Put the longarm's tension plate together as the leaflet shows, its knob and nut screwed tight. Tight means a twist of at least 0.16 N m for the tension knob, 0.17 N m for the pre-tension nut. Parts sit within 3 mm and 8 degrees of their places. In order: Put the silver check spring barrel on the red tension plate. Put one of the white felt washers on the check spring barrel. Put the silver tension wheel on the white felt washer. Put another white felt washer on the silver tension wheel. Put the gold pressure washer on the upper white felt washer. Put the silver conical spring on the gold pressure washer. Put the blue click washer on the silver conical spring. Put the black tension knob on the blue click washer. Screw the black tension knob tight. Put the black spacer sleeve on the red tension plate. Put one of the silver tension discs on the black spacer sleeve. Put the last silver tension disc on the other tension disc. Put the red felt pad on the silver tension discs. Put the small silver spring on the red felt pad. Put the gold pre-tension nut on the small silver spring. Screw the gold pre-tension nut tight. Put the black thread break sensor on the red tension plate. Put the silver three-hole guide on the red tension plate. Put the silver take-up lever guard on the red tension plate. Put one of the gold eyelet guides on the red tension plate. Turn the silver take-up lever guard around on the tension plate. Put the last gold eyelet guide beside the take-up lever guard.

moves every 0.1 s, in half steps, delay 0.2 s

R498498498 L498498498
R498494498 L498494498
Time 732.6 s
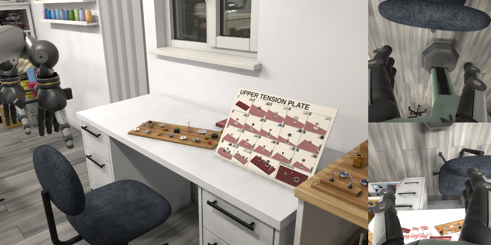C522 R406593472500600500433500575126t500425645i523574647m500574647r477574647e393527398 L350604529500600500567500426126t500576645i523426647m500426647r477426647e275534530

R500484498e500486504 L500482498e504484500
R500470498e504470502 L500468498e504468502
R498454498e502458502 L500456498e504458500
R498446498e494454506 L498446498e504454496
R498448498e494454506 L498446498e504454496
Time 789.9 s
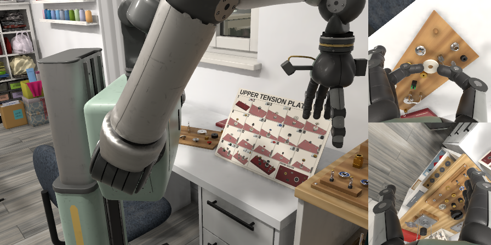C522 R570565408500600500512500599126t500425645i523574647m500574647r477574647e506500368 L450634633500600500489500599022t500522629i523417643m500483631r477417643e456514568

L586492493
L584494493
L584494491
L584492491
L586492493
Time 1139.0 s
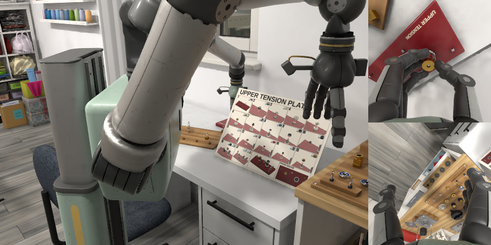C522 R570565408500600500512500599126t500425645i523574647m500574647r477574647e506500368 L561641646500600501505499600019t500517645i523491644m500480647r477492644e515539583

L496498494500522500500t500489495i500499500m500512496r500499500
L496498496500524500500
L498498496500524500500t500489496
L498498496500524500500t500488495m500512496
L498496496500522500500t500486495i500501500m500513496r500501500
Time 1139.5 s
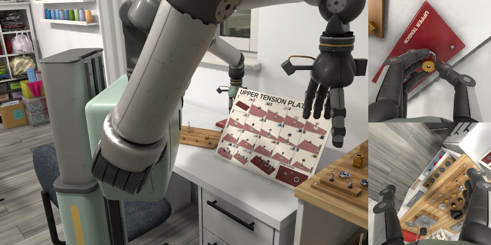C522 R570565408500600500512500599126t500425645i523574647m500574647r477574647e506500368 L560641647500600500522500597019t500517644i523491644m500481647r477492644e516539582

L500496496500520500500t500485494i500502500r500502499
Lm500513496
hold
Lt500487495
Lt500488495i500499500m500513496r500499500
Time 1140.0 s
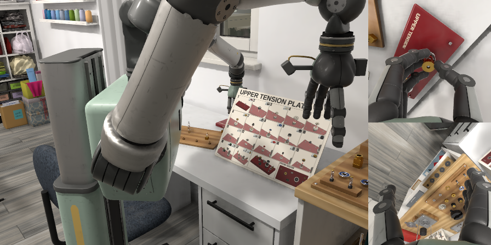C522 R570565408500600500512500599126t500425645i523574647m500574647r477574647e506500368 L560641647499600500538500592018t500517644i523492644m500481647r477493644e517538582

L500498494500502498500t500489496m500512496r500499501
L500498494500506498500
L498498494500512500500
L498498494500514500500
L500498494500514500500
L500498494500514500500
L500498494500514500500
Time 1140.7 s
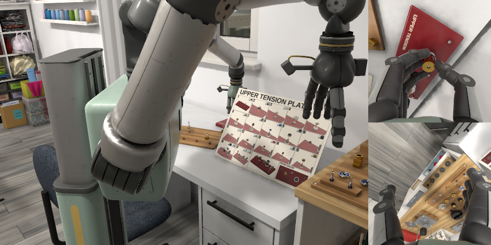C522 R570565408500600500512500599126t500425645i523574647m500574647r477574647e506500368 L560641647500600500545500589019t500517645i523491644m500481647r477492645e517538581

Lt500490496i500499501m500511497r500499500
hold
hold
L500498494498510498500m500510497
L500498494498520498500
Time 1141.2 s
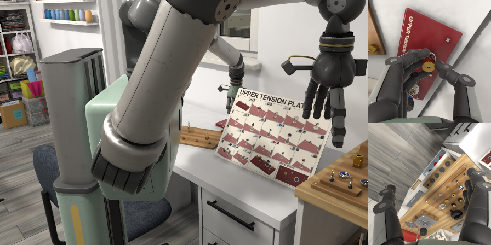C522 R570565408500600500512500599126t500425645i523574647m500574647r477574647e506500368 L560641647500600501553500585019t500517645i523491645m500481647r477491645e518537581

L500498494500524500500
L500498494500522500500
L500498494500512500500
hold
hold
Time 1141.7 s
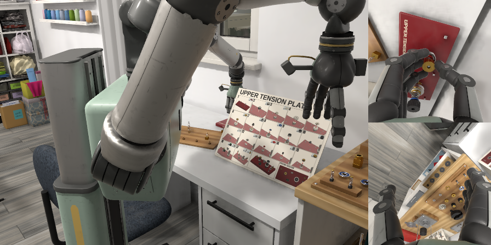C522 R570565408500600500512500599126t500425645i523574647m500574647r477574647e506500368 L560641647500600500566500575019t500518645i523490645m500481647r477491645e518537581

L498498494500510500500
L498498494500520500500
L498498492500522500500
L500498492498520500500
L498498492498514500500t500489496
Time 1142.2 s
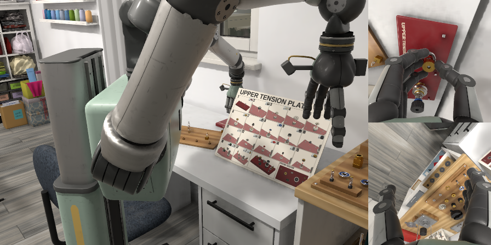C522 R570565408500600500512500599126t500425645i523574647m500574647r477574647e506500368 L560641647500600501573500569019t500518645i523490645m500481647r477491645e519537580

Lt500488496r500501500
Lt500487495i500501499m500511496
hold
Lt500484494i500502499m500512496r500502499
L498498494t500475488i500506497m500517494r500507497
L500498492t500469483i500509496m500520492r500509495
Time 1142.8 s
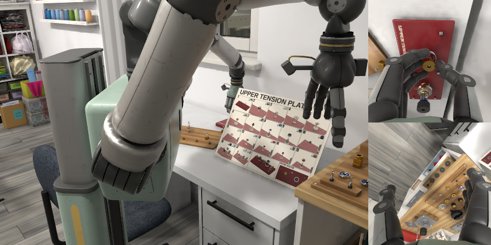C522 R570565408500600500512500599126t500425645i523574647m500574647r477574647e506500368 L561641647500600500580500560019t500518645i523491644m500482647r477492645e520537580

Lm500521491
Lt500471484i500505498m500524490r500505498
Lt500473485m500526490r500502500
Lt500474486
L496498494500498498500m500527489
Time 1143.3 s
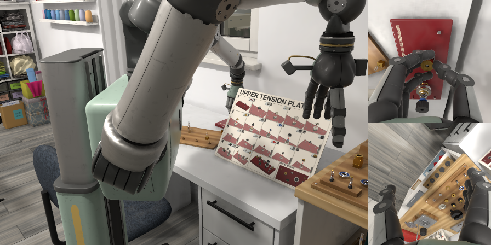C522 R570565408500600500512500599126t500425645i523574647m500574647r477574647e506500368 L561641647499600500580500560018t500514644i523500640m500478648r477501640e520537580

hold
hold
L496498494500508500500
L496498494500518500500
L496498494500522500500
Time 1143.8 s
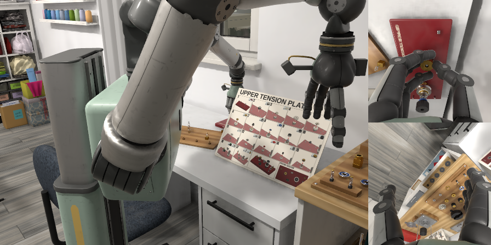C522 R570565408500600500512500599126t500425645i523574647m500574647r477574647e506500368 L561641647500600500580500560018t500513644i523501640m500478648r477502640e519537580

L496498494500520500500
L496498494500512500500
hold
hold
L496498494500508498500
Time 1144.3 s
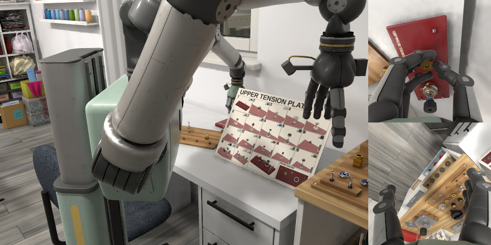C522 R570565408500600500512500599126t500425645i523574647m500574647r477574647e506500368 L561641647499600500589501546018t500513644i523501640m500478648r477502640e521537579

L496496494500518498500
L496496494500522500500
L496498494500522500500t500476487m500529488
hold
L494498494500504498500
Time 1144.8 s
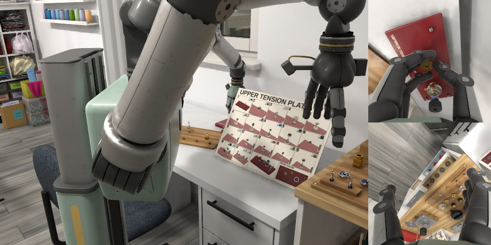C522 R570565408500600500512500599126t500425645i523574647m500574647r477574647e506500368 L561641646499600500594501534018t500513644i523501640m500478648r477502640e521537579

hold
hold
L496498496500508500500
L496498496500518500500
L494498496500522500500
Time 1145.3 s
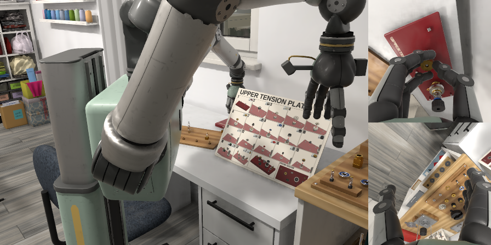C522 R570565408500600500512500599126t500425645i523574647m500574647r477574647e506500368 L561641646500600500596500529018t500513644i523501640m500478648r477502640e521536579

L494498496500520500500
L494498496502512500500
hold
L494498496500500498500
hold
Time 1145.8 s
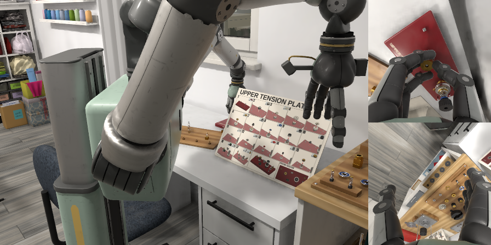C522 R570565408500600500512500599126t500425645i523574647m500574647r477574647e506500368 L561641646500600500599500513018t500513644i523501640m500478648r477502640e522536578

L494498498500500500500
hold
hold
L494498496500508500500
L494498496500518500500
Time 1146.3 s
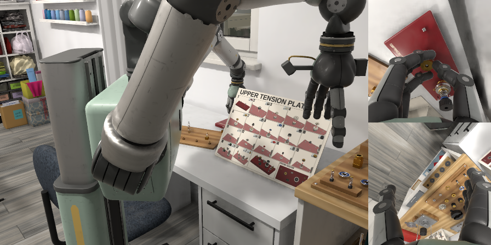C522 R570565408500600500512500599126t500425645i523574647m500574647r477574647e506500368 L561641646500600500599500513018t500513644i523501640m500478648r477502640e522536578

L494498496500522498500
L494498496500522498500
L494498496500514500500
hold
Lt500477488m500529487
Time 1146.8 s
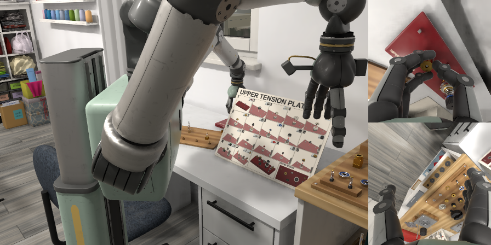C522 R570565408500600500512500599126t500425645i523574647m500574647r477574647e506500368 L561641646500600500600500496017t500513643i523501640m500478648r477502640e523536578

hold
Lt500483492m500523491
Lt500494498m500508498
Lt500501500m500500501
Li500499500m500499500r500499500
Lt500500499i500498500r500498500
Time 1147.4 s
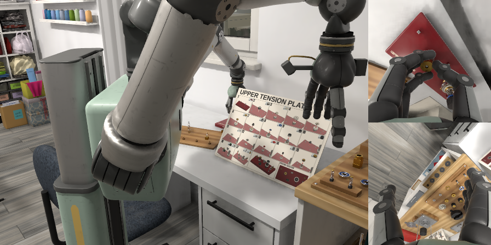C522 R570565408500600500512500599126t500425645i523574647m500574647r477574647e506500368 L561641646500600500600500495019t500514644i523501640m500477648r477502640e523536577

Lt500500499m500499499
Lt500501499i500496500m500497499r500496500
Lt500506500i500488503m500494499r500488503
Lt500512500i500481505m500493499r500480505
Lt500513501i500481505m500496500r500480505
Lt500507501i500486504m500499500r500485504
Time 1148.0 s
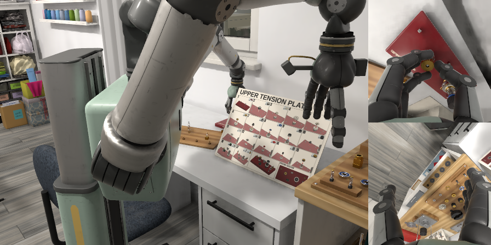C522 R570565408500600500512500599126t500425645i523574647m500574647r477574647e506500368 L561641646500600500600500495027t500518644i523495641m500474647r477496641e523536577

Lt500502501i500492502m500502500
Li500496501m500503500r500496501
Li500498500m500503499r500498500
Lm500503500
Li500499500m500502500r500499500
hold
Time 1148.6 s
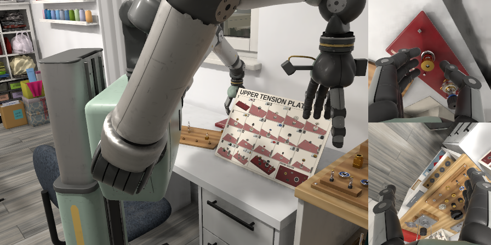C522 R570565408500600500512500599126t500425645i523574647m500574647r477574647e506500368 L561641646500600500600500496037t500528645i523475646m500473647r477475647e523536578

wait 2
L498496498500498500500
L498496498500486500500
L498498498500472500500
L496498498500452500500
L496498498500434500500e494500504
L496498496500416500500e492500506
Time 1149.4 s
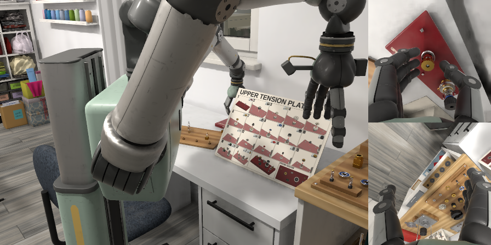C522 R570565408500600500512500599126t500425645i523574647m500574647r477574647e506500368 L561641646500600500600500506036t500528645i523474646m500474647r477474647e523536578

L494498496502402500500e486502508
L494498496502398500500e480506511
L494498496500398500500e482508513
L496498498500398500500
L496498498500396500500
